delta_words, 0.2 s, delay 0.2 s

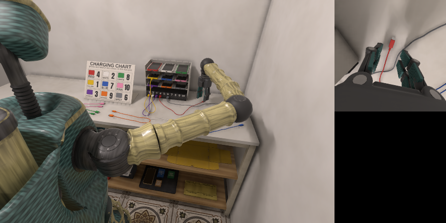R 267 582 1117, 1 100 1, 65 0 -76, 48. Base. Camera 1392, 1 54 84, 100 -3 0

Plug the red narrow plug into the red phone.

R down 2 away 1 tipaway 0 B500500500
